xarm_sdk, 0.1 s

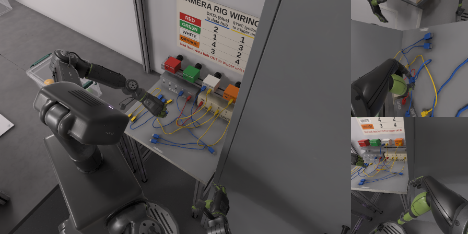R 312 -144 136, -14 61 -78, 98 22 0, 96, tips 15 -12 123, 21 106 124, 4 106 125, -13 107 122, -28 104 102. L 403 330 62, 60 2 -80, -5 100 0, 4, tips 15 -34 124, 16 -61 125, 7 -45 63, -10 -43 56, -22 -41 51. Base. Camera 61 -356 1085, 30 50 -81, 85 -53 -1
right.set_servo_cartesian([311.5, -144.0, 135.6, -179.6, -38.8, 102.3])
right.set_gripper_position(850)
right.move_thumb(15.0, -12.0, 123.1)
right.move_index(21.1, 105.7, 124.2)
right.move_middle(4.0, 106.2, 125.3)
right.move_ring(-12.5, 106.7, 121.6)
right.move_little(-28.1, 104.4, 102.2)
left.set_servo_cartesian([403.4, 329.9, 61.6, -179.6, 37.2, -177.1])
left.set_gripper_position(34)
left.move_thumb(15.1, -34.5, 124.4)
left.move_index(15.8, -61.4, 125.0)
left.move_middle(6.5, -45.3, 62.8)
left.move_ring(-10.2, -42.7, 56.0)
left.move_little(-21.8, -41.4, 50.8)
base.move(0.0, 0.0, 0.0)

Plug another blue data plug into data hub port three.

left.set_servo_cartesian([400.3, 371.5, 60.8, -179.9, 37.6, -166.0])
left.set_gripper_position(0)
left.move_thumb(16.1, -48.5, 119.9)
left.move_index(17.8, -46.9, 120.5)
left.move_middle(6.5, -45.6, 62.3)
left.move_ring(-10.2, -43.7, 55.5)
left.move_little(-21.5, -41.8, 50.3)
base.move(0.1, 0.0, 0.0)
